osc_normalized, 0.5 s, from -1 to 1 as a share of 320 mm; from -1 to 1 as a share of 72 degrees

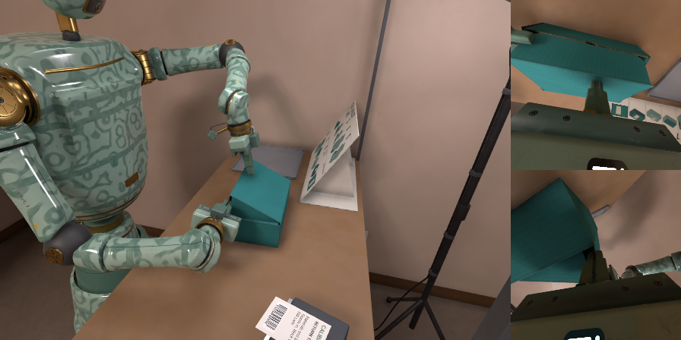R 459 -16 108, -5 99 -13, -97 -2 22, 3. L 490 113 156, 22 2 -97, -2 100 1, 0. Base. Camera 696 -620 565, -22 85 -47, 97 26 0

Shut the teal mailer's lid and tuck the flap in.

[0.009, -0.001, 0.015, 0.000, 0.000, 0.000, 1.00, 0.012, 0.001, 0.017, 0.000, 0.000, 0.000, 1.00, 0.000, 0.000, -0.001]
